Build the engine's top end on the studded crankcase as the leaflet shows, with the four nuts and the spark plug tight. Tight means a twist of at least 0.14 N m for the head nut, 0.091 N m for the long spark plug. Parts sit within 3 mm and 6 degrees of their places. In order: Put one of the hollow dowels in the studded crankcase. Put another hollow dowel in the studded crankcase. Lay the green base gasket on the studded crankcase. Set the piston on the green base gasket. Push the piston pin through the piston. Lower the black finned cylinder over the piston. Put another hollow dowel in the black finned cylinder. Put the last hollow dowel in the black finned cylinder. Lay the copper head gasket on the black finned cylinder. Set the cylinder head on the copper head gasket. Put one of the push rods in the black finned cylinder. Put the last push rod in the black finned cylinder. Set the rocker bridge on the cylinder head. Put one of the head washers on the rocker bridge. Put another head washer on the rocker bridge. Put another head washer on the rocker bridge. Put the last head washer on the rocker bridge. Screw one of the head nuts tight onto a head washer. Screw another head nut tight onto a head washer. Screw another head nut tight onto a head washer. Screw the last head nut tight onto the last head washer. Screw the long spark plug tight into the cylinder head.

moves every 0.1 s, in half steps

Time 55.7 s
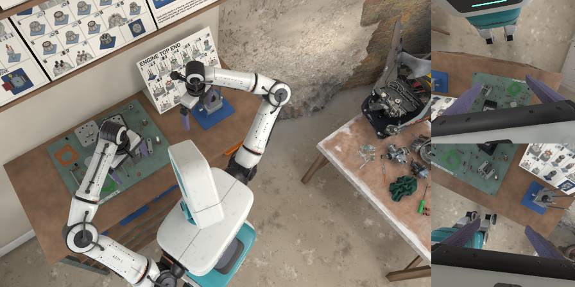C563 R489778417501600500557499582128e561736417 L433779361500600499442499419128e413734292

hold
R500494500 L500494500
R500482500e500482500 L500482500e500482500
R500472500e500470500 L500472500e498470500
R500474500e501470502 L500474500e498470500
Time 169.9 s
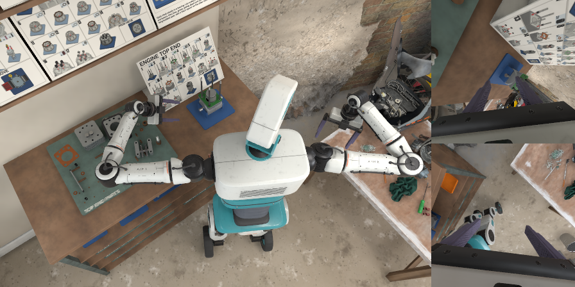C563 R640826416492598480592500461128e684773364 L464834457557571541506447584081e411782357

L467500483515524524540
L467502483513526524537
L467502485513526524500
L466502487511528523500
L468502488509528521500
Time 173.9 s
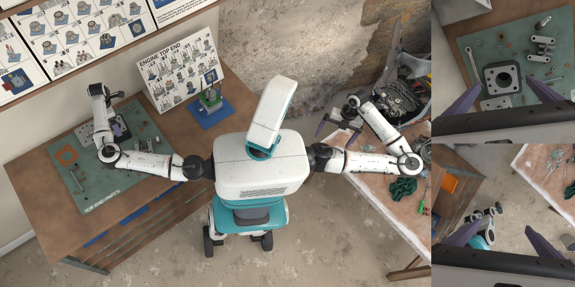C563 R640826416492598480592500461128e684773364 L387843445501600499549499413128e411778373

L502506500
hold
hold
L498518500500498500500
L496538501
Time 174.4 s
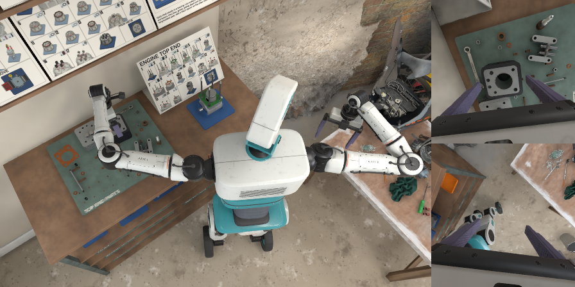C563 R640826416492598480592500461128e684773364 L387846445501600499549499413128e411778373

L496542501
L498536501
L498528500
L499524498
L500518500
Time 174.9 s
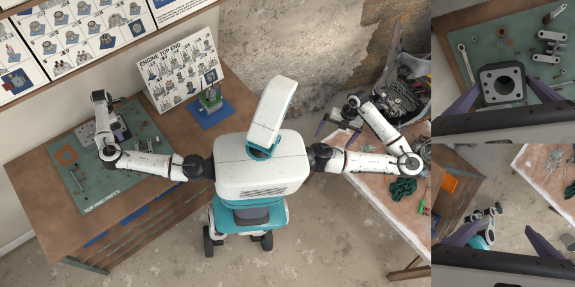C563 R640826416492598480592500461128e684773364 L387855445501600499549499413128e411780373

L500512500
L500506500
hold
hold
L500500500500498500460
L500500500500498500460
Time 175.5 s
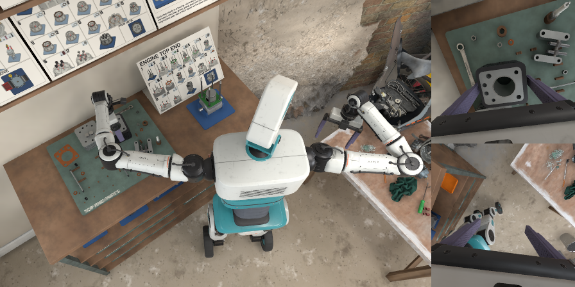C563 R640826416492598480592500461128e684773364 L387856445501600499550499413126e411780373

L500500500500500500460
L500500500500500500460
L500500500500500500490
L500500500500500500490
L500500500500500500490
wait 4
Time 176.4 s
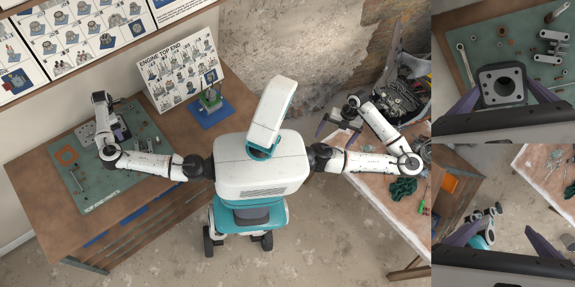C563 R640826416492598480592500461128e684773364 L387856445501600499550499413117e411780373

L500470500500500500500
L500438500
L505408503
L513392505
L532400512
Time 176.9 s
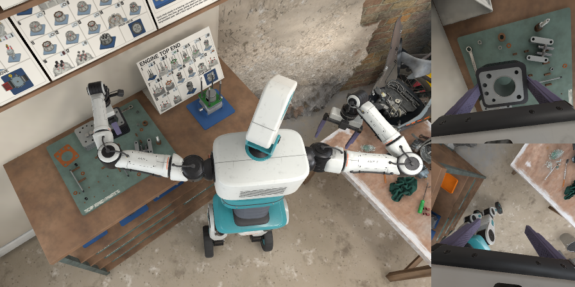C563 R640826416492598480592500461128e684773364 L388838445501600499550499413117e411778373

L554420522504500501500e503478505
L580448526503500503500
L598468527505498503500
L608478521503498503500
L612476516504498501500
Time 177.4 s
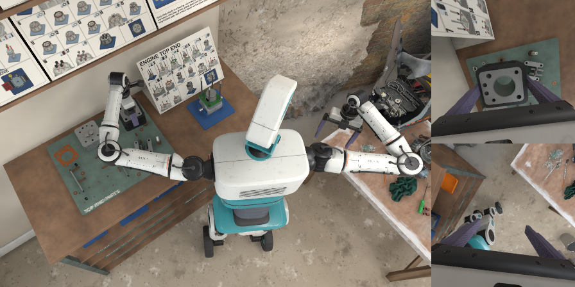C563 R640826416492598480592499461128e684773364 L412829451497600502551503414117e412775374

L611470511504498499500
L610466507504498499500
L609460501
L608456496504500499500e508474525
L604450495
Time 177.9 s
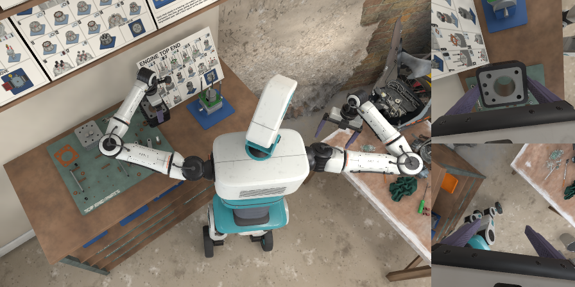C563 R640826416492598480592500461128e684773364 L441822452497600505553506415117e413772379

L600448496502498499500
L597446500
L594442505502498499500
L593436509503498497500
L592432513501498496500e538450555
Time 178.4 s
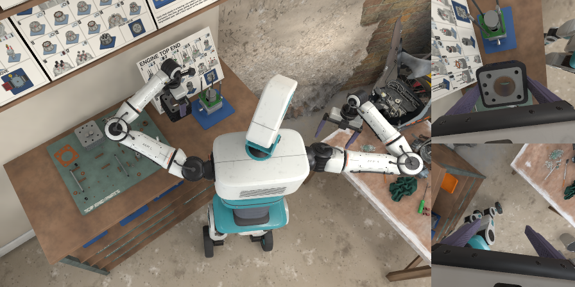C563 R640826416492598480592499461128e684772364 L466808452499600506555506416117e419763392

L590428521
L586426528500498498500
L581428537499498498500
L577430546499498498500e572438551
L572440559499498498500e578442549
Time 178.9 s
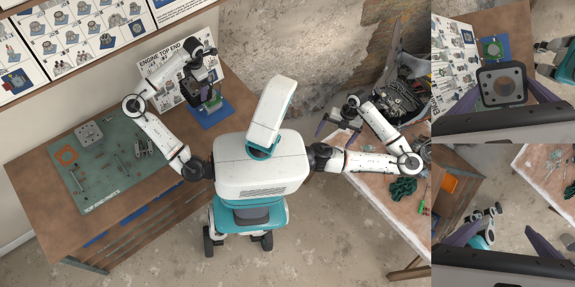C563 R640826416492598480592499461128e684772364 L488791462500600503556502418117e435748409

L565452570498498500500e587452549
L554468580496498499500e591462548
L545478584498498500500e588478543
L534488568e573494539
L523498547500500500500e552504530
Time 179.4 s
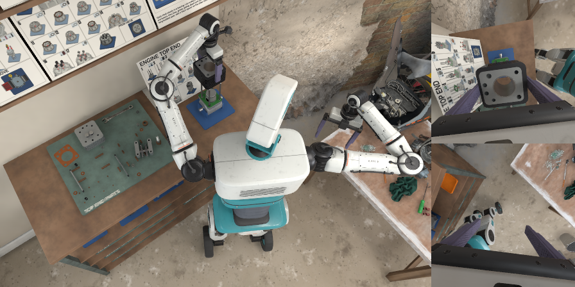C563 R640826416492598480592500461128e684772364 L502786482501600500558499418117e459741422

L513510524e525508517
L504520509e501510504
L498512501e494506500
Le498500500
hold
hold
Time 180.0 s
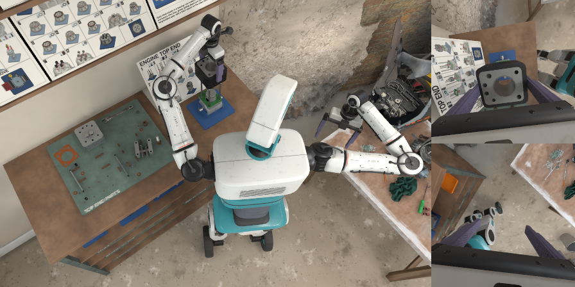C563 R640826416492598480592500461128e684772364 L503790484501600500558499418117e461743424

hold
hold
L501490496
hold
L501490496
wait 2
L500492498500498500500
L499496498
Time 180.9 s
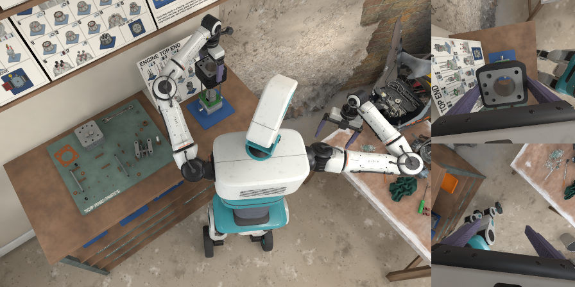C563 R640826416492598480592500461128e684772364 L503790484501600499558499419117e461743424

L498500500
L498502500
L500502498
L503500497
L503498497
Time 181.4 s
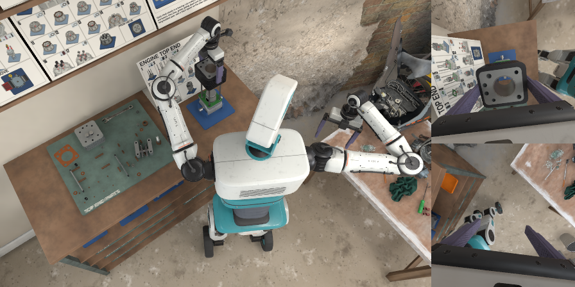C563 R640826416492598480592500461128e684772364 L502793484501600499558499419117e460744425

L502496499
L500496498
L500496498
L500496498
L501496496
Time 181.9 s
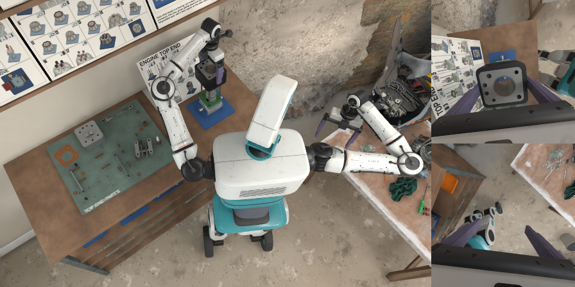C563 R640826416492598480592500461128e684772364 L503795484501600499558499419117e460745425

L501496496
L500496498
L500496500
hold
hold
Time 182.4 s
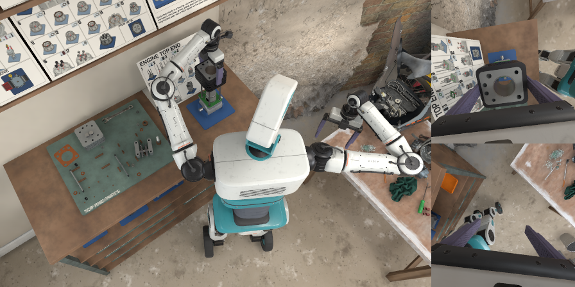C563 R640826416492598480592500461128e684772364 L502796484501600499558499419117e459745425

hold
L501512496
L501536496
L500548498
L500544500500498500500
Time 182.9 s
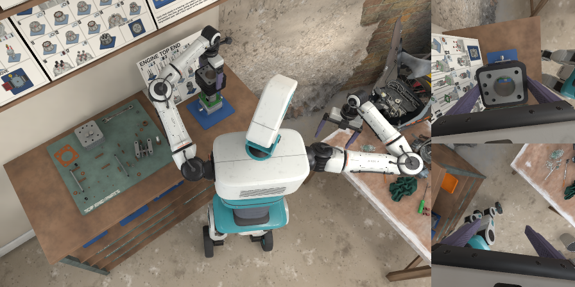C563 R640826416492598480592500461128e684772364 L502805484501600500558499419117e457749425

L500544498
L500542498e491514502
L500540498e491514502
L500534498e493514502
L500524498e496510501
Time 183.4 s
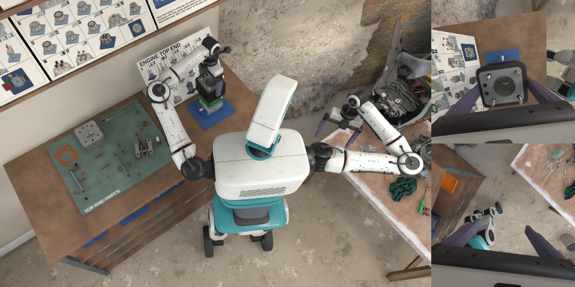C563 R640826416492598480592500461128e684772364 L502819484501600500559499419117e454754426

L500514498e498506501
L500508498e498506501
L501508496e496504499
hold
L500492498
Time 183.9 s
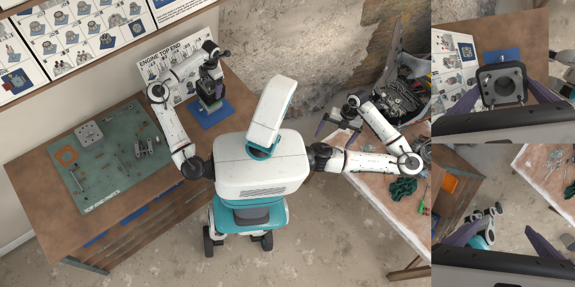C563 R640826416492598480592500461128e684772364 L502823484501600499559499419117e453756427

hold
L502490499
hold
hold
L500512498
L500530500
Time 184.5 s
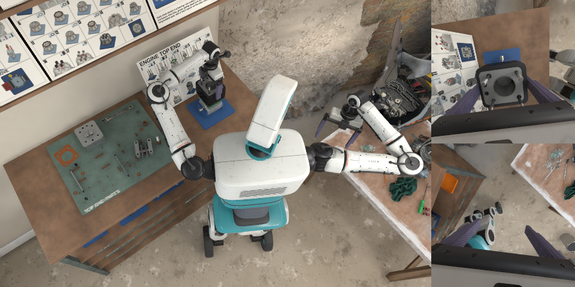C563 R640826416492598480592500461128e684772364 L502826484501600499559499419117e453757427

L500528500
L502512499
L503504497
L501504496
L500504498
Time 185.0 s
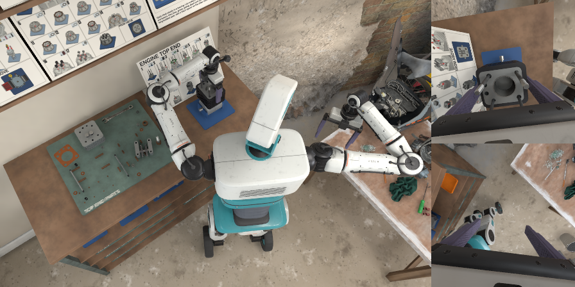C563 R640826416492598480592500461128e684772364 L502831484501600500559499419117e452760428

L500504500
L502502500
L502502500
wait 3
L500510498500500500514
L500508500500500500508
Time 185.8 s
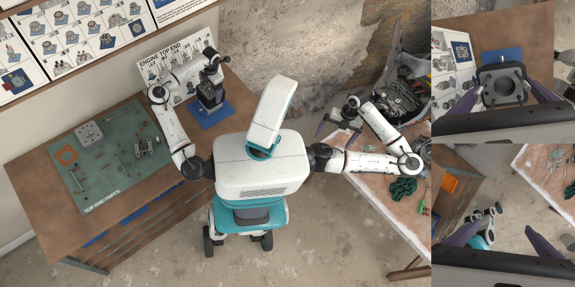C563 R640826416492598480592500461128e684772364 L503832484501600499559499419117e452760428

hold
L500504498
L500492498
L499476498
L499468498
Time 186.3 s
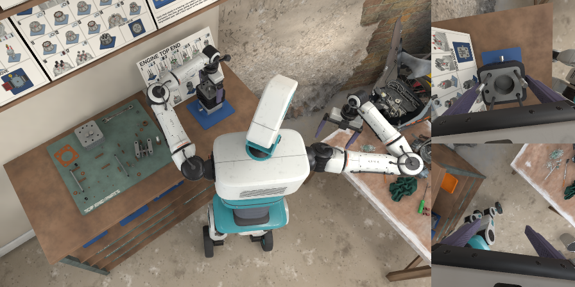C563 R640826416492598480592500461128e684772364 L503829484501600500559499419125e452759428

L499472498
L500484498
hold
hold
L500500500
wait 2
L500500502
hold
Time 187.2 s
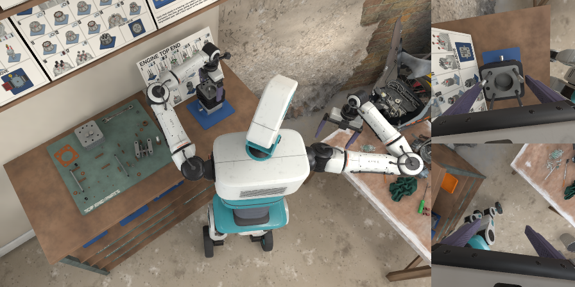C563 R640826416492598480592500461128e684772364 L503826484501600499559499419125e453758427

hold
hold
L500470502e505480495
L501438502
L502416500
